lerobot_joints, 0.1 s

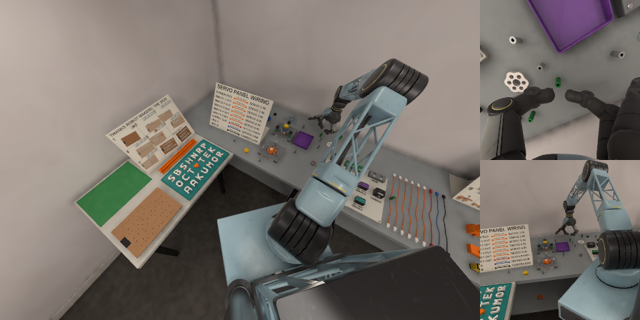R joints 54 58 16 74 -18 50 -41, 648 -573 62, 1 -1 -100, 99 15 0, 17, tips 0 -21 158, 30 125 157, 0 19 160, -30 125 157. Torso joints 503. Base. Camera 9 186 872, 54 -13 -83, -24 -97 0
{"j1.pos": 53.6, "j2.pos": 58.1, "j3.pos": 16.5, "j4.pos": 73.9, "j5.pos": -18.4, "j6.pos": 50.0, "j7.pos": -41.3, "grip.pos": 11, "thumb_x.pos": 0.0, "thumb_y.pos": -21.3, "thumb_z.pos": 157.7, "index_x.pos": 30.3, "index_y.pos": 124.9, "index_z.pos": 156.9, "middle_x.pos": 0.0, "middle_y.pos": 18.8, "middle_z.pos": 159.9, "ring_x.pos": -30.3, "ring_y.pos": 124.7, "ring_z.pos": 157.1, "t1.pos": 502.7, "forward.pos": 0.0, "left.pos": 0.0, "turn_left.pos": 0.0}

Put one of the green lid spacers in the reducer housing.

{"j1.pos": 53.7, "j2.pos": 58.3, "j3.pos": 16.4, "j4.pos": 74.0, "j5.pos": -18.5, "j6.pos": 49.7, "j7.pos": -41.4, "grip.pos": 11, "thumb_x.pos": 0.0, "thumb_y.pos": -20.9, "thumb_z.pos": 158.1, "index_x.pos": 30.3, "index_y.pos": 124.6, "index_z.pos": 156.4, "middle_x.pos": 0.0, "middle_y.pos": 18.7, "middle_z.pos": 159.9, "ring_x.pos": -30.3, "ring_y.pos": 124.6, "ring_z.pos": 157.1, "t1.pos": 502.6, "forward.pos": 0.1, "left.pos": 0.0, "turn_left.pos": 0.0}
